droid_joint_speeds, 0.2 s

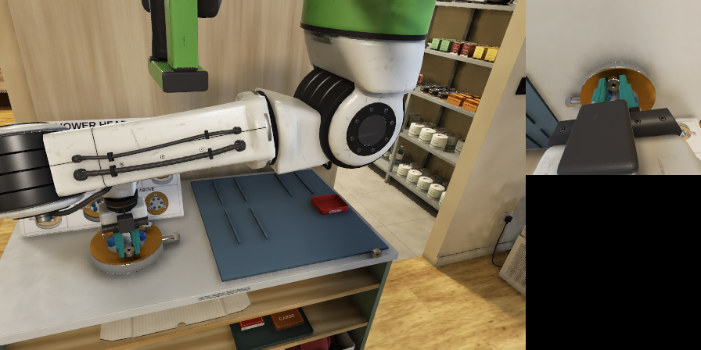R joints -84 83 115 94 -81 -66 166, 684 267 911, -1 0 -100, -2 100 0, 23. Torso joints 533. Base. Camera -5 287 1463, 78 -41 -47, -43 -90 7

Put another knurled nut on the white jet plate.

[-0.01, 0.00, 0.00, 0.01, 0.01, 0.01, -0.01, 0.59, 0.000, 0.000, 0.000, 0.00]
